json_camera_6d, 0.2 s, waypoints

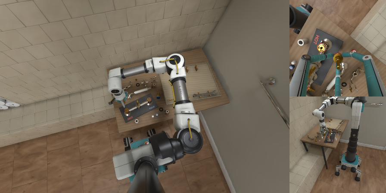R -169 44 1047, 1 36 93, -38 -86 34, 28, tips 0 -20 198, 19 10 199, -18 11 199. Base. Camera 1864, 0 -36 -93
{"arm": {"position": [-0.169, 0.044, 1.047], "rotation": [-0.923, 0.362, -0.130, -0.385, -0.858, 0.340], "gripper": 0.028, "thumb": [0.000, -0.020, 0.198], "index": [0.019, 0.010, 0.199], "middle": [-0.018, 0.011, 0.199]}, "base": [0.000, 0.000, 0.000]}

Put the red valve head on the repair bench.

{"arm": {"position": [-0.184, 0.029, 1.097], "rotation": [-0.980, -0.182, 0.075, 0.197, -0.915, 0.352], "gripper": 0.013, "thumb": [0.000, -0.009, 0.195], "index": [0.001, 0.001, 0.193], "middle": [-0.001, 0.002, 0.194]}, "base": [0.000, 0.000, 0.000]}
